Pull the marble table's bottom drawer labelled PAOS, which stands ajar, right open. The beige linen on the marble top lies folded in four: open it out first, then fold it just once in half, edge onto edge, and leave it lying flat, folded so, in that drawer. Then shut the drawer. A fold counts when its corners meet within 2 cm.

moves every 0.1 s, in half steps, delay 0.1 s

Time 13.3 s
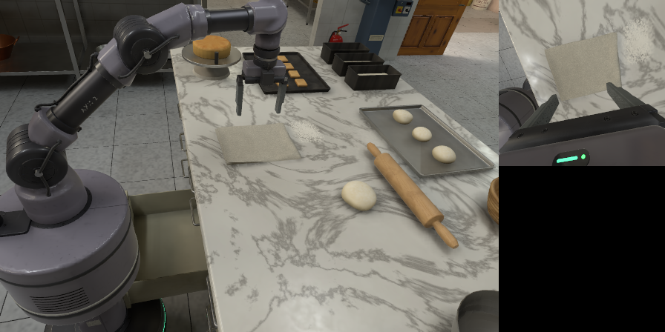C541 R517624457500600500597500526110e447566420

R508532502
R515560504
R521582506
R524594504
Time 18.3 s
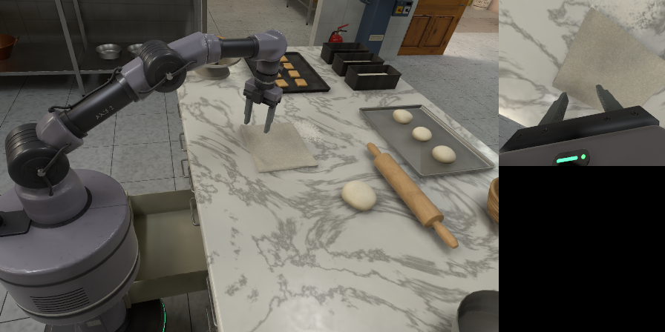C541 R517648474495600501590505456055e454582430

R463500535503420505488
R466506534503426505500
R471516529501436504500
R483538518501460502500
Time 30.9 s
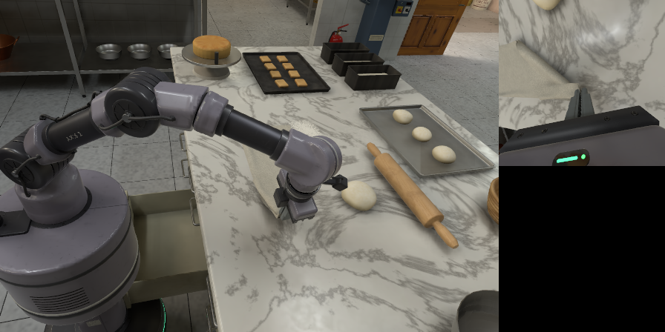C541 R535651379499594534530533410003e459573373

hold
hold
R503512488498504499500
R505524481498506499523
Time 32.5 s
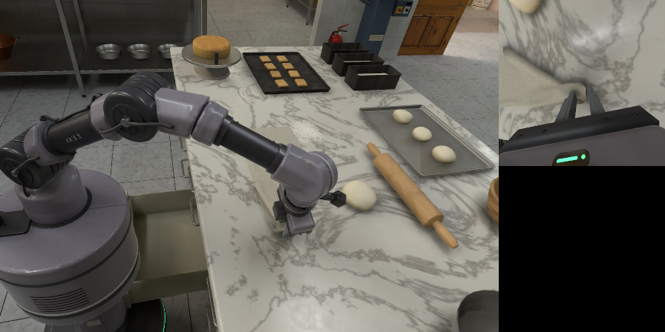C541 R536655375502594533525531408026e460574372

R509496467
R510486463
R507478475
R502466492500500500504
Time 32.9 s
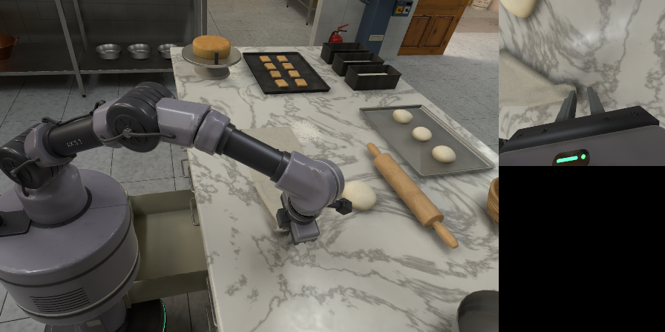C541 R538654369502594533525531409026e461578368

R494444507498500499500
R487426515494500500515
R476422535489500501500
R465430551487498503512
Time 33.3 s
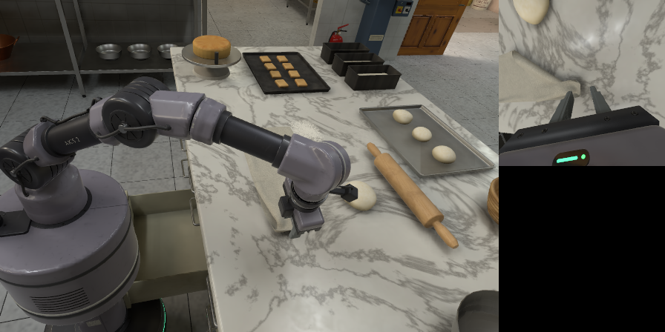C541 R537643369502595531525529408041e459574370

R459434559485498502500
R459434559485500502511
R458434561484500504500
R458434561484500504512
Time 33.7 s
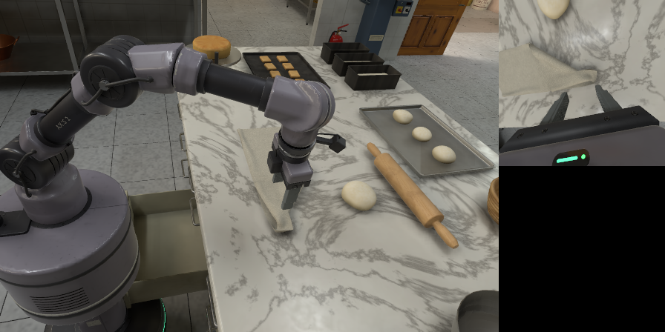C541 R529628381502598520526519405064e449560380

R458434561485500502500
R456434561485500502510
R459436559484498504500
R462442554486498505504
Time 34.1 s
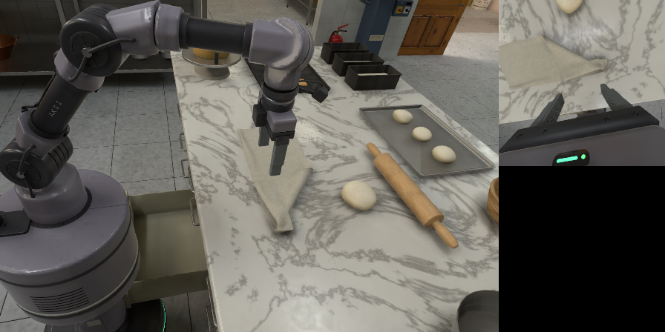C541 R520613394502600509525508403086e439552389

R472456542491500504500
R482472528493500502500
R492488514
hold
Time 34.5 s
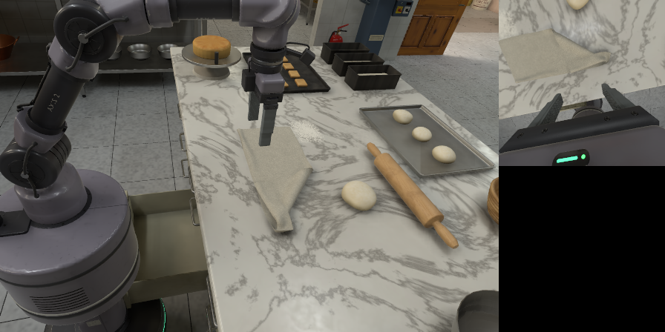C541 R514603403501600500525500403090e436550394

hold
hold
R503516503500500500495
R509534507500500500480
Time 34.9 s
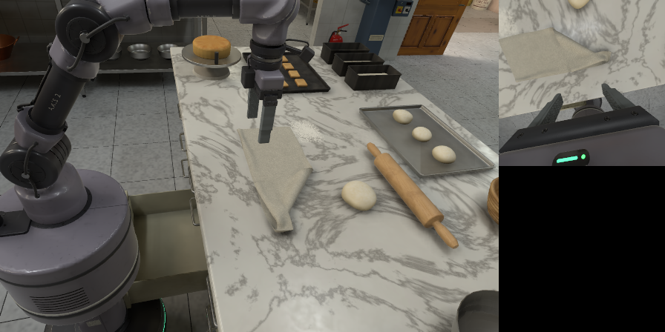C541 R513603403500600500526500403090e436550394

R517560513
R522582519500500500472
R525594522
R525596522501500498485
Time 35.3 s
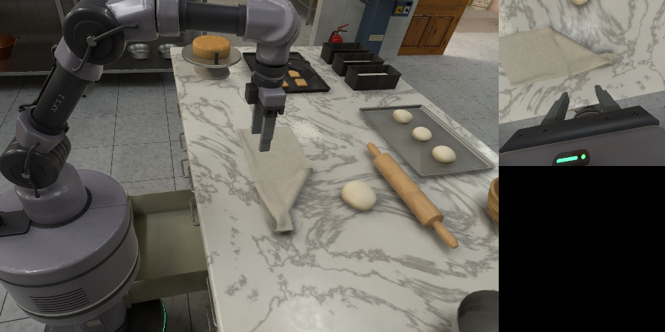C541 R517615406500600500526500403054e438551396

R525598522
R527598522501500498485
R525598522
R522596519
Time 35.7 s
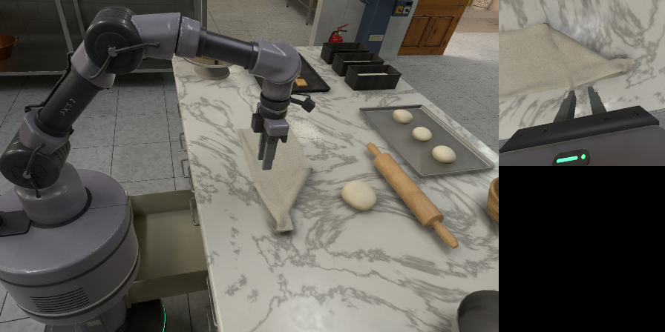C541 R522637411499600499526500403023e445557398

R514588510
R507576504
R501552502
R500528500
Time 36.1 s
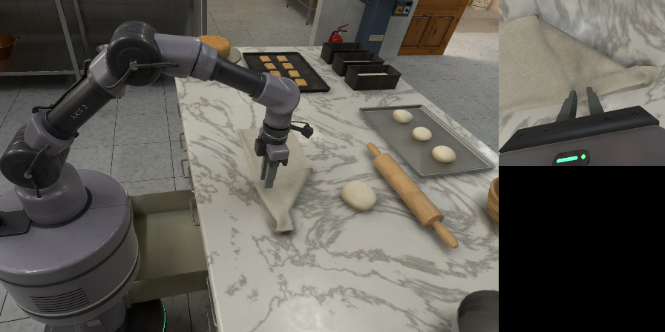C541 R525654413499600499526500403024e452563400

R500510500
hold
R502506501500500500493
hold
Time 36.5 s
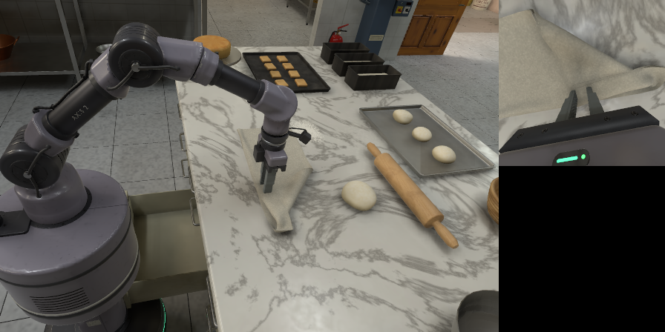C541 R525659413500600500526500403023e452563400

hold
hold
hold
hold
R501506498500500500494
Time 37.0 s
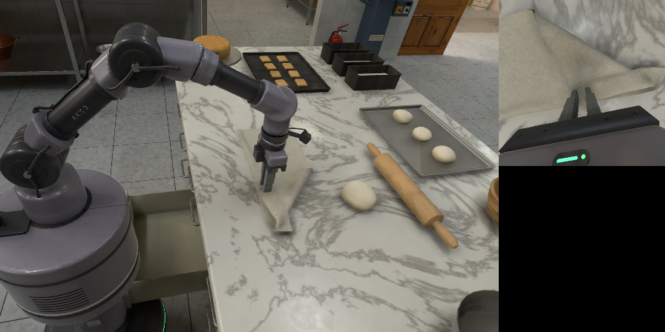C541 R525659413500600500526500403017e452563400

hold
hold
hold
R501506498500500500496
hold
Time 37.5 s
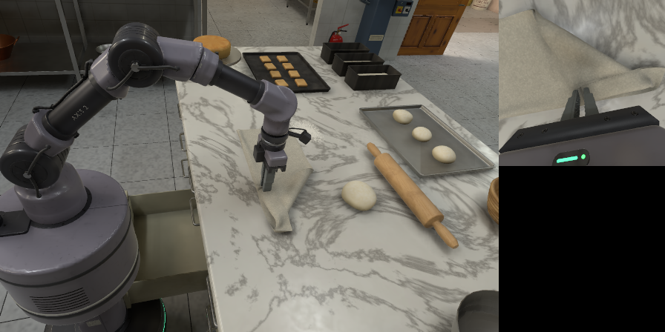C541 R525659413500600500526500403012e452563400

hold
hold
R501506498498500501495
hold
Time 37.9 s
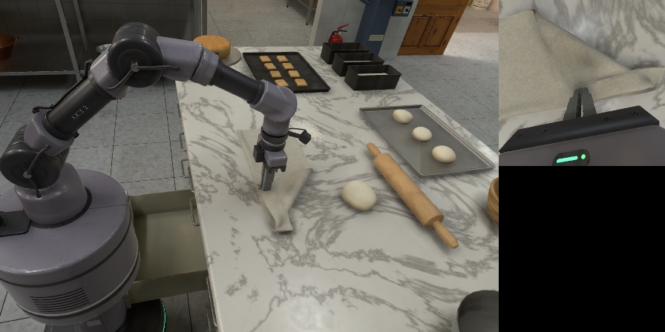C541 R525659413500600500526500403002e452563400

hold
R501506498500500500500
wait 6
R500500500
R500490500
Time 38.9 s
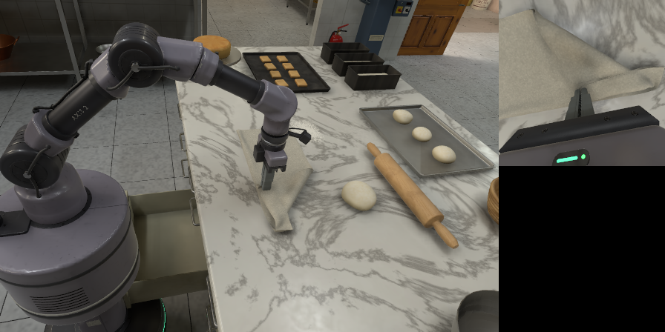C541 R525659413500600500526500403002e452563400

R501474498
R501456498
R500454500
R500466500
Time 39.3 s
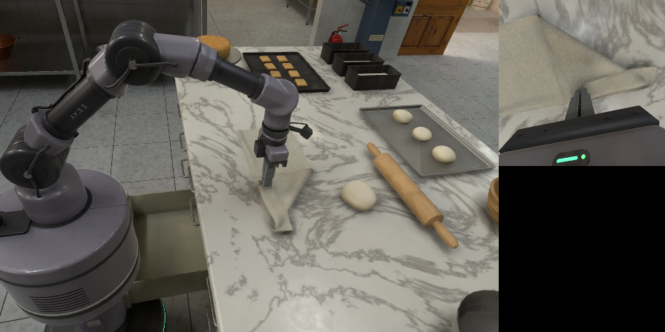C541 R525653413500600500525500403002e450562400

R500480500
hold
hold
hold
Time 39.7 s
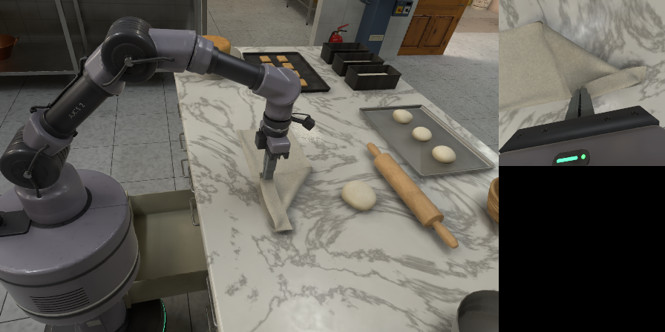C541 R525648413500600500526500403002e449561400

hold
R495488495502504499500
R491474487503506497500
R484456475505510497500
R478444467505516495500
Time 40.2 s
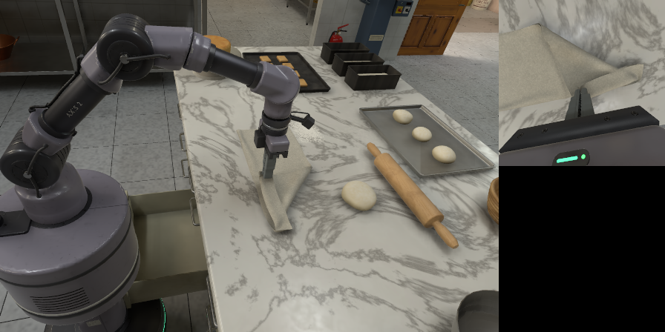C541 R524646412502600501523501403002e447559399

R473438461506518493500
R471436461508520494500
R472440457507522496500
R472448457509524496500
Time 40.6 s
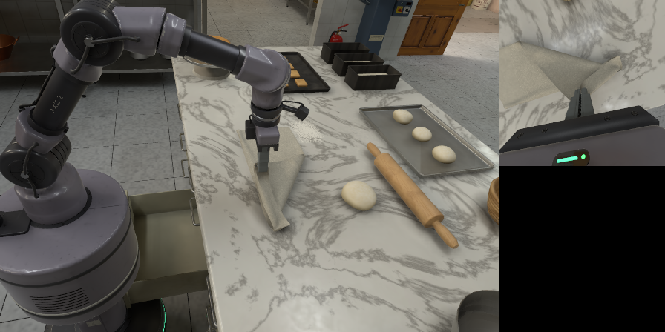C541 R519633404507600506510505401002e436550393

R477462464507520498500
R482474474504514499500
R493488488502508501500
hold
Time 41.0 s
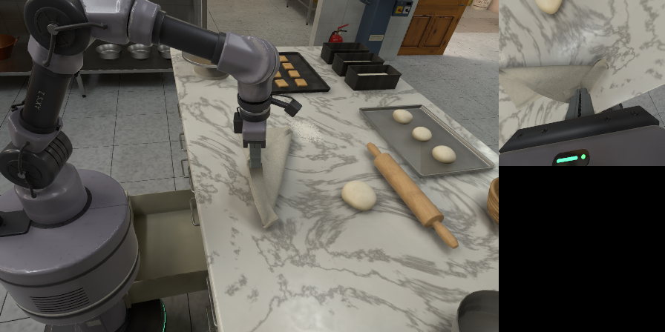C541 R514624396511599510496511401002e428545389

hold
R500500500
hold
hold
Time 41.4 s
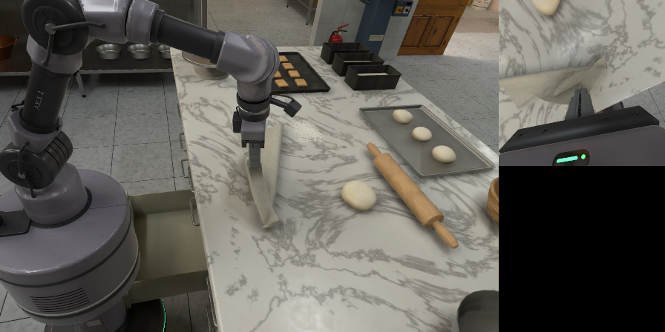C541 R514623396511599510495511401002e428545389

hold
hold
hold
hold
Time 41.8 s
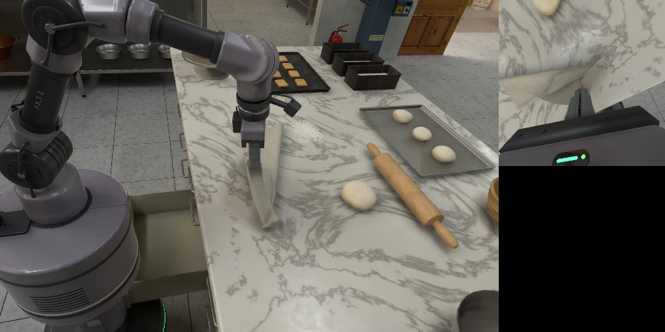C541 R514623396511599510495511401002e428545389

hold
hold
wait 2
R494494490502504499500
R486488475505508497500
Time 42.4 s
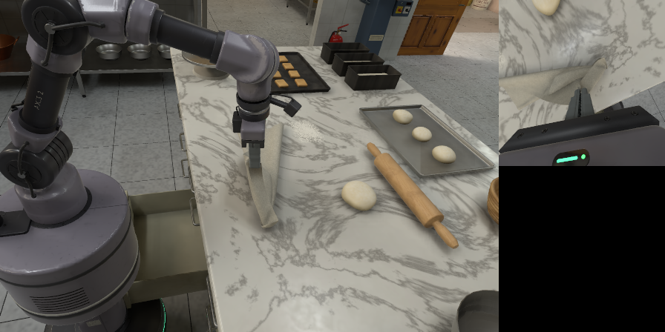C541 R514623396511599510495511401002e428545389

R474484458508514494500
R466490443510520493500
R461514437512524495500
R463540440514524495500
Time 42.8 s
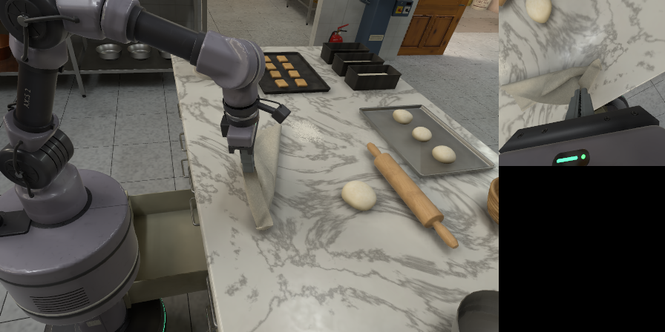C541 R510621389516598514487516402002e419542386

R467554447512522495500
R468558450509520496500
R472560457506518500500
R475560462506516502500
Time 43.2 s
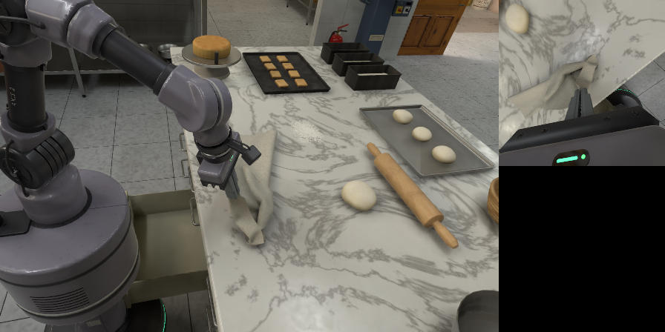C541 R502630377523595521472527408002e414540382

R479560469504514501500
R481562472502512501500
R482564474501512502500
R482560476501512502500
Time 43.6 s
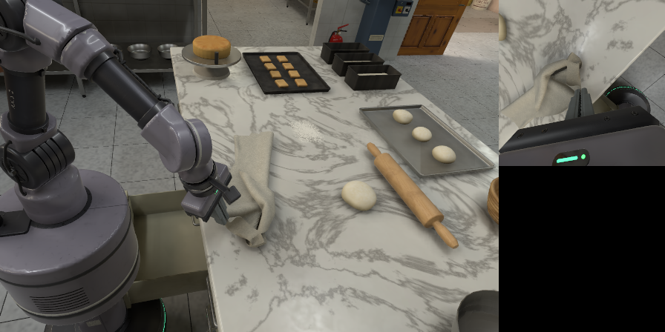C541 R497645368525594523461531414002e416541379

R487548480501510502500
R492532485499506502524
R495516495
R498504499500502500500
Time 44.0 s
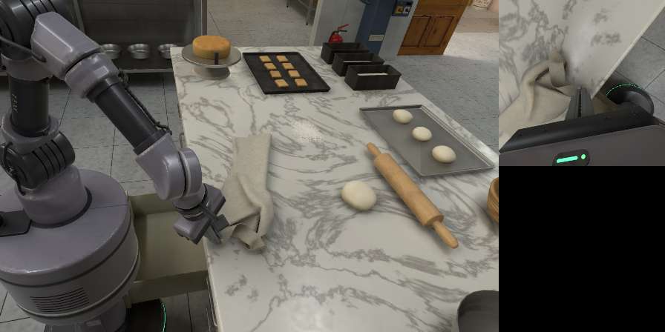C541 R494655364525594523454532417002e420543375

hold
hold
hold
hold
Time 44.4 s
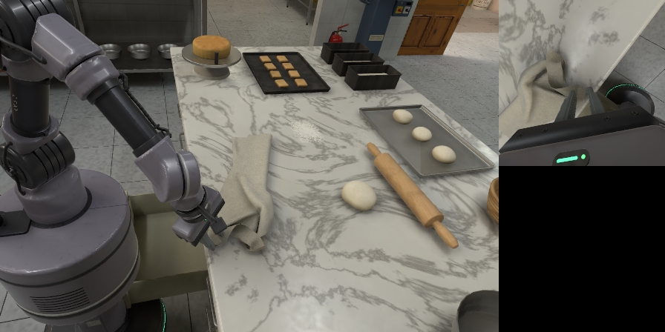C541 R494656363525594522453532418026e420543375

hold
R499500498
R493502488
R487500478
R487470480
R492434492500498500506
